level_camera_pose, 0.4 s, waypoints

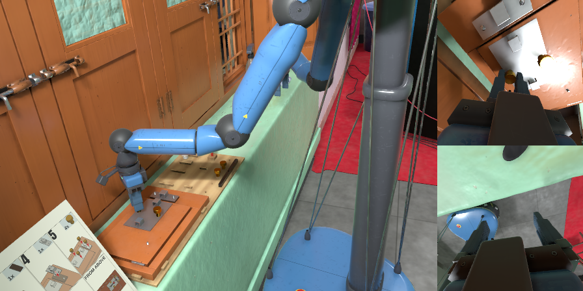R 234 658 1740, 0 100 0, 47 0 88, 94. L -322 719 1005, 0 100 0, 48 0 -88, 24. Base. Camera 791, -4 47 88, 100 9 0
R558664685500600500547500588094 L419680501500600500548500412024 B500500500

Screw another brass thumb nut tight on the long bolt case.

R559664685 L420680502500600500547500412039
